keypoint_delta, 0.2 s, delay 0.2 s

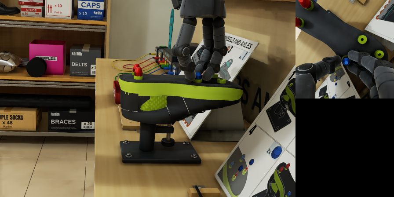R 117 151 818, 0 100 0, 77 0 64, 13, tips 0 -19 177, 15 16 178, -15 17 178. Base. Camera 359, 2 26 97, 100 -7 0

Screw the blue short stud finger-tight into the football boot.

R502501498520499485479499517t500500500i500501501m500501500 B500500500
